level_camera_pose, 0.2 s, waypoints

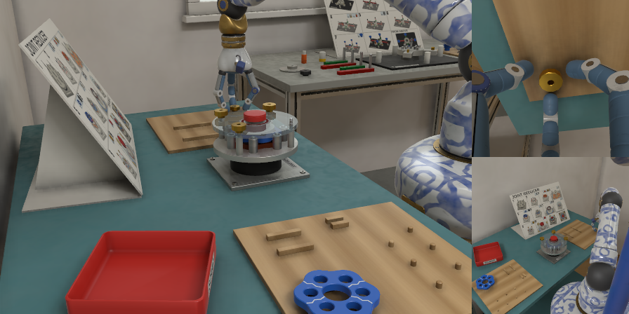R -12 336 1255, -1 100 0, -94 -1 34, 40, tips 0 -28 146, 24 13 146, -24 14 147. Base. Camera 361, -1 36 93, 100 3 0
R497584564499600500406499534040t500500500i500500500m500500500 B500500500

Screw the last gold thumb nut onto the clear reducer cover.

R497584564499600500406499534033t500505500i496498500m505497500
